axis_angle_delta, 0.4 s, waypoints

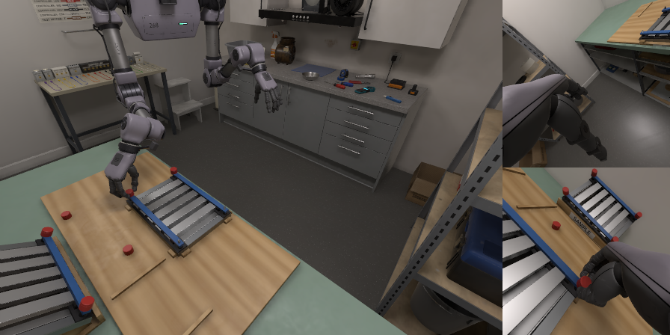R 501 -360 70, 1 1 -100, 49 -87 0, 18, tips 16 31 124, 22 64 126, 5 64 125, -12 41 57, -27 39 52. L 411 260 214, 0 0 -100, -100 0 0, 96, tips 15 12 123, 26 -105 124, 5 -106 125, -16 -106 122, -40 -102 103. Base. Camera 1237 -365 634, -66 45 -60, 55 83 2

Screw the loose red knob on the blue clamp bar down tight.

right position: 0.0 0.0 0.0; rotation: -0.01 0.02 -1.00 51.9; gripper: 0.4; thumb: 0.1 1.1 -0.3; index: -0.1 -0.9 -0.2; middle: 0.0 -0.8 -0.3; ring: 0.0 0.1 -0.1; little: 0.0 0.0 0.0
left position: -0.1 0.0 0.0; rotation: -0.78 0.60 -0.14 0.1; thumb: 0.0 0.0 0.0
base: 0.0 0.0 0.0
